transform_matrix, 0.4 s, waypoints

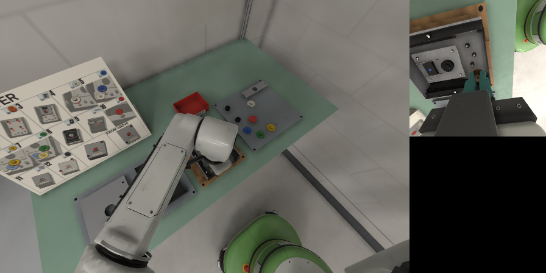R 586 64 41, 0 0 -100, -100 1 0, 13. Base. Head -34 64. Camera 493 160 542, 36 -25 -90, -57 -82 0
matrix: -0.013 -1.000 0.001 0.586 -1.000 0.013 0.001 0.064 -0.001 -0.001 -1.000 0.041; gripper: 0.013
base: 0.000 0.000 0.000
head: -0.602 1.119

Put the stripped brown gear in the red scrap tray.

matrix: -0.008 -1.000 -0.001 0.585 -1.000 0.008 -0.003 0.064 0.003 0.001 -1.000 0.047; gripper: 0.008
